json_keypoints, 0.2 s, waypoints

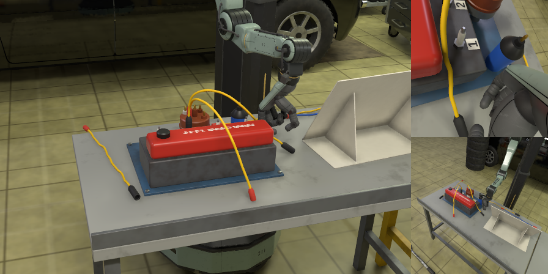R 223 534 63, -9 44 -89, 26 -85 -45, 18, tips 22 30 129, 23 82 131, 8 52 90, -13 48 79. Base. Camera 1418 1545 843, -58 -67 -46, -76 65 2
{"arm": {"points": [234.0, 481.1, 170.2, 217.8, 550.0, 71.5, 227.8, 517.8, 54.5], "thumb": [22.2, 30.4, 128.6], "index": [23.1, 82.2, 130.8], "middle": [7.9, 52.3, 89.5], "ring": [-13.3, 48.4, 79.4]}, "base": [0.0, 0.0, 0.000]}

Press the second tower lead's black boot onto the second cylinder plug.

{"arm": {"points": [257.8, 494.9, 156.1, 227.1, 560.8, 58.7, 235.1, 527.7, 41.3], "thumb": [22.5, 30.2, 128.6], "index": [23.1, 82.3, 130.9], "middle": [7.9, 52.6, 88.7], "ring": [-13.4, 48.4, 79.5]}}
